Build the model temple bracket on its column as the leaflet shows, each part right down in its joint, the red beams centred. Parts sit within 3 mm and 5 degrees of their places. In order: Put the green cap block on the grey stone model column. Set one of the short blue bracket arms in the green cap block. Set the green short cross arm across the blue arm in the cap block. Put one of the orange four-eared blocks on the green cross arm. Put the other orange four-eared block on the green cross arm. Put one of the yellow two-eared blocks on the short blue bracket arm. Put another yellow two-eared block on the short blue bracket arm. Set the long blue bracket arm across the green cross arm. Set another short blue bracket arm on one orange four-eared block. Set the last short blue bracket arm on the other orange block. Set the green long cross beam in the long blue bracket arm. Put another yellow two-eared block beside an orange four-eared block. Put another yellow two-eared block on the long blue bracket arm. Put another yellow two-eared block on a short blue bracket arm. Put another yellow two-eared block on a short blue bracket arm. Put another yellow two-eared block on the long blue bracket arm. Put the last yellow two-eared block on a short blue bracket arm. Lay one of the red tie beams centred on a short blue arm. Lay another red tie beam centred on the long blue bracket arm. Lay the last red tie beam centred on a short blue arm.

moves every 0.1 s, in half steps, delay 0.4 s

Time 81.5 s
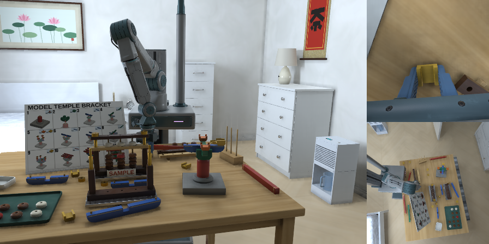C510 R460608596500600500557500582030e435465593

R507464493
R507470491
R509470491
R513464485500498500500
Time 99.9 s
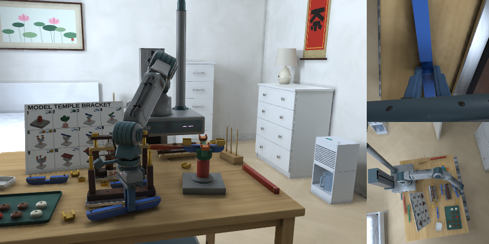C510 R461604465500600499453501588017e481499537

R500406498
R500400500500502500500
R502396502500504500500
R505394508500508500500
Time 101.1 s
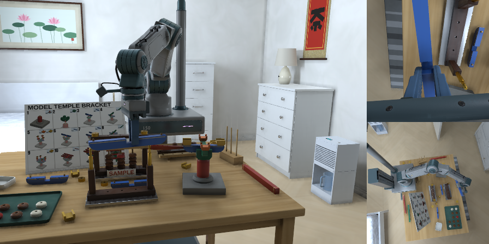C510 R466552469501600499463501593017e485468551

R582504567500518500500
R584504568500518500500
R582502567500518500500
R580502567500518500500
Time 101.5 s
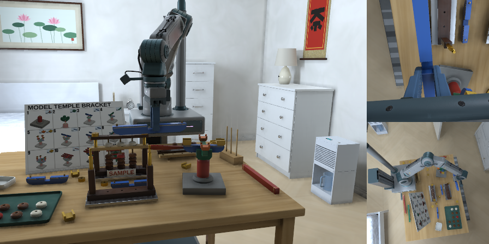C510 R481547481501600500474501597017e496458563

R580504567500516500500
R579508565500512500500
R573512559502510500500
R562520550502508498500
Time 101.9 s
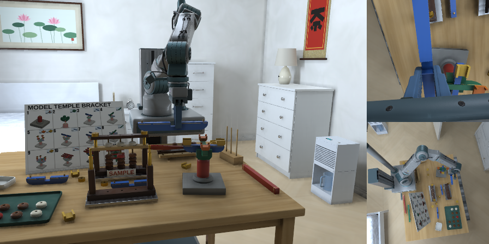C510 R498547495500600499487501599017e504451575

R553526543500508498500
R537534533e527506516
R524536522
R511534509
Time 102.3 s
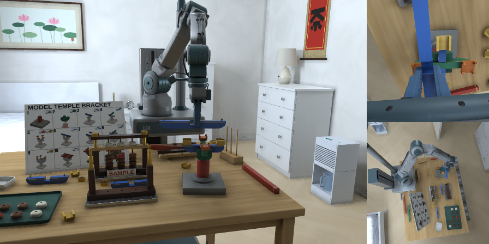C510 R514549507500600499497501600017e511448585

R502528504
hold
R500504500
hold
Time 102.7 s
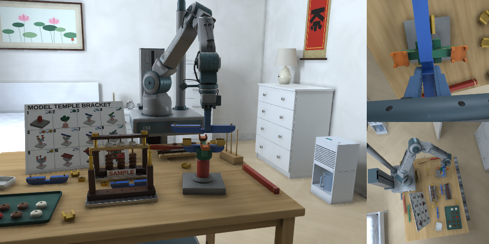C510 R523555514501600499500501600017e516448589

hold
R500502500502498502500
R502504500
R502506500
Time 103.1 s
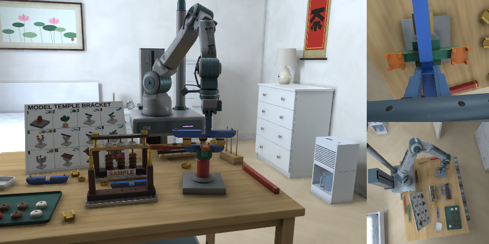C510 R523559515501600499500501600017e517450587

R500506500
R498506502
R500508500
R500508500
R500508500
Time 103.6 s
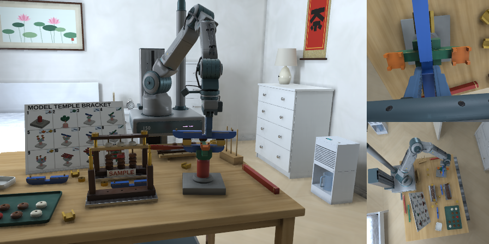C510 R524560515500600500500500600017e517451587

R500508502
R500508500
R500504500
hold
